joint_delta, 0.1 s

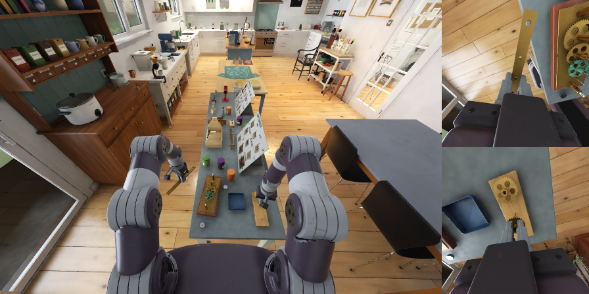R joints 6 34 33 102 0 11 3, 393 -226 90, -1 0 -100, -16 -99 0, 11. L joints 5 46 22 77 0 35 -39, 518 232 124, 0 0 -100, -55 -83 0, 18. Torso joints 809. Base. Camera 26 0 868, 72 0 -70, 0 -100 0

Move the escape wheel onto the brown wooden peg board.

R500507503495500493500495 L500499500501500500500489 B500500500
